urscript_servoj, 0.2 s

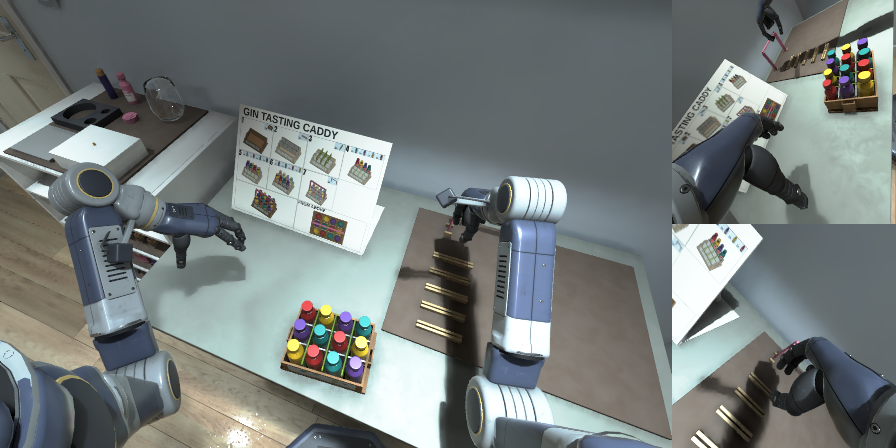R joints 3 28 -2 97 1 -88 1, 554 -208 182, 0 0 -100, 100 -3 0, 33, tips 15 23 125, 24 71 126, 6 71 126, -10 41 66, -21 39 59. L joints 43 29 -13 97 50 -115 -65, 428 300 183, 0 0 -100, -50 87 0, 96, tips 15 12 123, 21 -106 124, 4 -106 125, -13 -107 122, -28 -104 102. Torso joints 635. Base. Camera 109 10 710, 63 8 -78, 12 -99 0
servoj([0.0605, 0.4937, -0.0372, 1.6919, 0.0167, -1.5407, 0.0118]) # right
rq_move(168) # right
set_thumb([0.015, 0.023, 0.125]) # right
set_index([0.024, 0.071, 0.126]) # right
set_middle([0.006, 0.071, 0.126]) # right
set_ring([-0.010, 0.041, 0.066]) # right
set_little([-0.021, 0.039, 0.059]) # right
servoj([0.7522, 0.5075, -0.2333, 1.6878, 0.8656, -2.0149, -1.1382]) # left
rq_move(0) # left
set_thumb([0.015, 0.012, 0.123]) # left
set_index([0.021, -0.106, 0.124]) # left
set_middle([0.004, -0.106, 0.125]) # left
set_ring([-0.013, -0.107, 0.122]) # left
set_little([-0.028, -0.104, 0.102]) # left
set_torso([0.635])
set_base([0.000, 0.000, 0.0000])

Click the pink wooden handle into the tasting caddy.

servoj([0.1088, 0.5791, -0.0027, 1.5557, -0.0109, -1.4829, 0.0250]) # right
rq_move(167) # right
set_middle([0.006, 0.070, 0.126]) # right
set_ring([-0.010, 0.041, 0.065]) # right
set_base([0.000, 0.000, 0.0001])
